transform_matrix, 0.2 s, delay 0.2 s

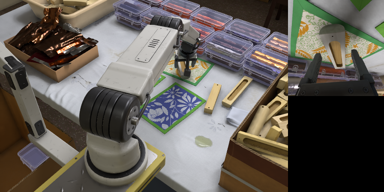R 741 226 795, 26 24 -93, -67 74 0, 60. Camera -161 -313 1580, 56 48 -68, 63 -78 -2
matrix: -0.692 -0.673 0.261 0.741 -0.628 0.740 0.243 0.226 -0.357 0.004 -0.934 0.795; gripper: 0.060

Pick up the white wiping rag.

matrix: -0.692 -0.673 0.261 0.736 -0.627 0.740 0.243 0.221 -0.357 0.004 -0.934 0.820
